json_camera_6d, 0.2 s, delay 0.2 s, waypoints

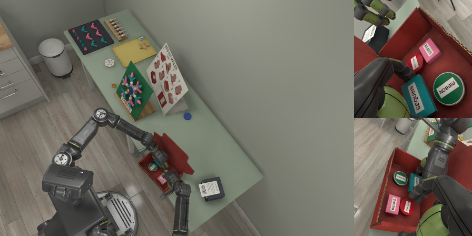R -51 369 1460, -10 47 88, -46 -80 38, 60, tips 15 9 124, 24 85 125, 7 85 125, -10 40 66, -22 39 59. L -106 278 1606, 1 37 93, -69 -67 28, 70, tips 16 -4 124, 24 -89 125, 7 -89 125, -10 -43 56, -22 -42 51. Base. Camera 2444, 10 -47 -88
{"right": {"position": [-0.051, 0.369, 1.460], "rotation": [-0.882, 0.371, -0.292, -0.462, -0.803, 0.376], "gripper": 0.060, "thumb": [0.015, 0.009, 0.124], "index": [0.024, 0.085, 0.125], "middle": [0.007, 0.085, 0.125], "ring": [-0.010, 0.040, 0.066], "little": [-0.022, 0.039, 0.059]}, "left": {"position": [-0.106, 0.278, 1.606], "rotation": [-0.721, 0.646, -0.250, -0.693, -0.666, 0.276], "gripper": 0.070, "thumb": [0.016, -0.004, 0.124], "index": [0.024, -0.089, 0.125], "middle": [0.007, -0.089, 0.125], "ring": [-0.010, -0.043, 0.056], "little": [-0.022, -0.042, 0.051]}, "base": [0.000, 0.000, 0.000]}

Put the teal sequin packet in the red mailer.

{"right": {"position": [-0.050, 0.369, 1.462], "rotation": [-0.882, 0.371, -0.292, -0.462, -0.803, 0.376], "gripper": 0.061, "thumb": [0.015, 0.009, 0.124], "index": [0.024, 0.085, 0.125], "middle": [0.007, 0.085, 0.125], "ring": [-0.010, 0.041, 0.065], "little": [-0.021, 0.039, 0.059]}, "left": {"position": [-0.109, 0.286, 1.623], "rotation": [-0.726, 0.640, -0.252, -0.688, -0.671, 0.276], "gripper": 0.055, "thumb": [0.016, -0.019, 0.124], "index": [0.023, -0.082, 0.125], "middle": [0.006, -0.083, 0.124], "ring": [-0.010, -0.042, 0.056], "little": [-0.021, -0.041, 0.051]}, "base": [0.000, 0.000, 0.000]}
